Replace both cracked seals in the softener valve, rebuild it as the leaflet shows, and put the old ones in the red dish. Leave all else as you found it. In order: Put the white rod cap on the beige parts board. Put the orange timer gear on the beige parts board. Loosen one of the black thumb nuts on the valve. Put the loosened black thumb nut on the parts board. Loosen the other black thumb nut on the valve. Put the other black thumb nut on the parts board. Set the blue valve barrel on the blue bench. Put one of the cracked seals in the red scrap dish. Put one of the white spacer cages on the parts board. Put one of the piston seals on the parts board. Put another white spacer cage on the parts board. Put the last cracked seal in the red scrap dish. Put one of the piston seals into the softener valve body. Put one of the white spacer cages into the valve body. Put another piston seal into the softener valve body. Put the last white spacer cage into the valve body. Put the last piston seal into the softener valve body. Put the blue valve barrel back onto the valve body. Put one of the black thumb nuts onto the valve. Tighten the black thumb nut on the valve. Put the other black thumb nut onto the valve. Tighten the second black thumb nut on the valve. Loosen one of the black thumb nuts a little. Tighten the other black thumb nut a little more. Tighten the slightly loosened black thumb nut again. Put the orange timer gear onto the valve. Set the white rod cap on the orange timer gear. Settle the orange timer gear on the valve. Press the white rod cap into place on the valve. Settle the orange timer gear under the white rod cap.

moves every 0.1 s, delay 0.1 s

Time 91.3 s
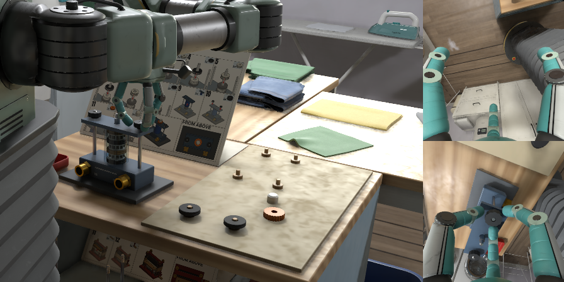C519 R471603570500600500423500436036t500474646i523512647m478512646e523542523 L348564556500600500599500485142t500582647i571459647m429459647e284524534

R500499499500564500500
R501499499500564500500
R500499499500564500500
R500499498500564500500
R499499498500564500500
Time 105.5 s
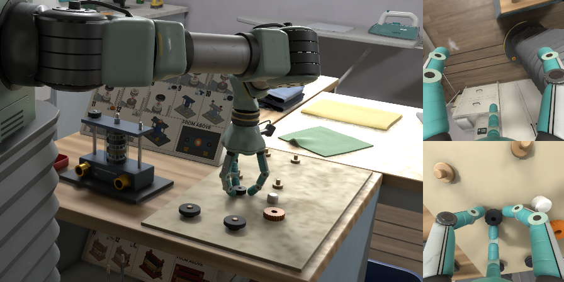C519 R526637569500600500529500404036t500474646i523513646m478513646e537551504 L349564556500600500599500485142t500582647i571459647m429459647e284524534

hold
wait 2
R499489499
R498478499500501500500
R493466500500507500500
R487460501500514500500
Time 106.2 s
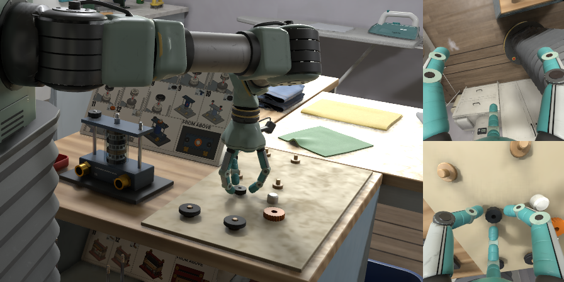C519 R526634569500600500529500404039t500473646i524514646m476513646e537549504 L349564556500600500599500485142t500582647i571459647m429459647e284524534

R477459503500524500500
R470460504500532500500t500499500i500501500m499501500
R465463505500537500500
R464464506500539500500
R463464507500540501500
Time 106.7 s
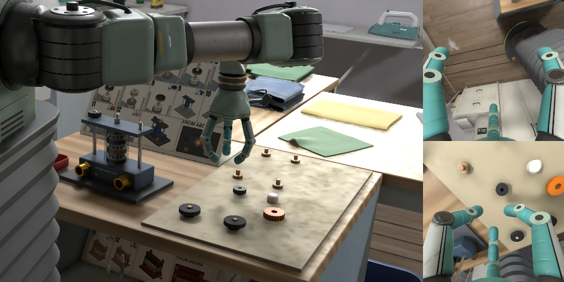C519 R514616570501600501485501401040t500472646i524514647m476514646e536541505 L349564556500600500599500485142t500582647i571459647m429459647e284524534

R463464508500540501500i501500500
R463463508499540500500
R464463508499539500500
R463466508500539500500
R462470509500540500500
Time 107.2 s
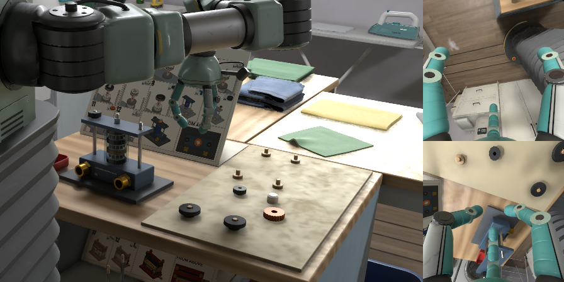C519 R497600574500600500431500428041t500472646i525514647m476514646e531535513 L348564556500600500599500485142t500582647i571459647m429459647e284524534

R460476509500542500500
R458482509500543500500
R456489511500545500500
R454494513500546501500
R453497515500546501500
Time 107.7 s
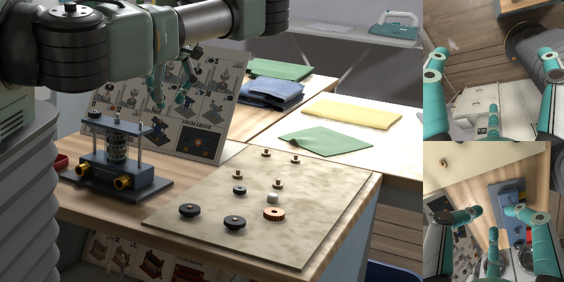C519 R478591578501600500401501486041t500472646i525514647m476514646e521534524 L348564556500600500599500485142t500582647i571459647m429459647e284524534

R452498515501546500500
R452498515501546500500
R452498514501547500500
R452499514500547501500
R453501513500546500500
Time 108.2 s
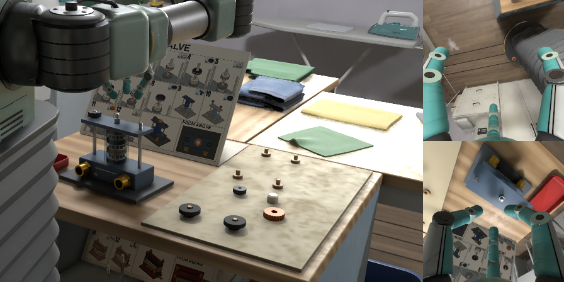C519 R456591584501600500417500555041t500472646i525514647m476514646e505538536 L348564556500600500599500485142t500582647i571459647m429459647e284524534

R461506510500540500500
R473511506501532500500
R487515503501522500500
R496515500501514500500
R501510498500507501500
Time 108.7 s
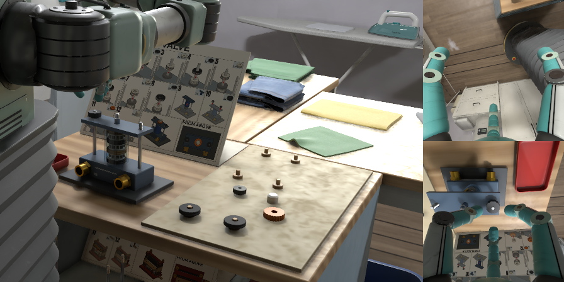C519 R442595587501600500456501590041t500472646i525514647m476514646e495544542 L348564556500600500599500485142t500582647i571459647m429459647e284524534

hold
hold
hold
hold
hold
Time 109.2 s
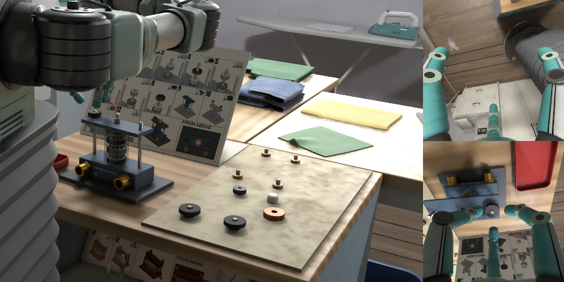C519 R442597587500600500459500591041t500472646i525514647m476514646e496545542 L348564556500600500599500485142t500582647i571459647m429459647e284524534

hold
R503499499
hold
hold
R501499498
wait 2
R501503498t500501500i497498499m502499500
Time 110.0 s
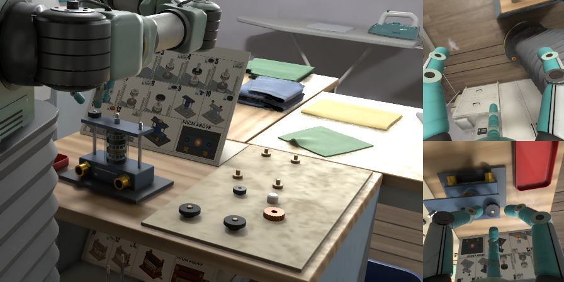C519 R443597587500600500459500591041t500472646i525514647m476514646e496546541 L348564556500600500599500485142t500582647i571459647m429459647e284524534

R502507498t500505498i492495497m507496497
R503513498t500501500i497499500m502499500
R503515498t500505499i493496498m507496498
R503514498t500499501i500500501m500500501
R502510498t500506498i493496497m508495497
